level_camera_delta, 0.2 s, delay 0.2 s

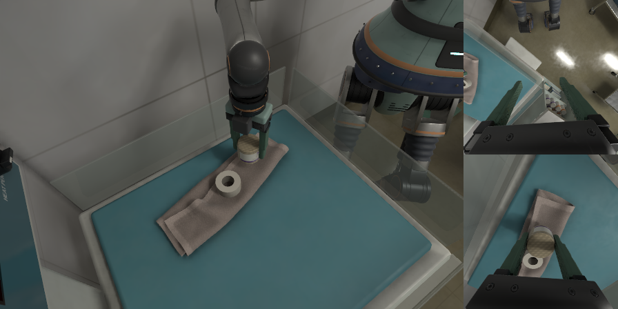R 5 505 374, -1 100 1, 89 1 -45, 51. L 426 269 296, 0 100 0, 98 0 -21, 80. Camera 573, -5 81 58, 100 7 0

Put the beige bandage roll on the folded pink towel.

R500508500500500500496 L500500500
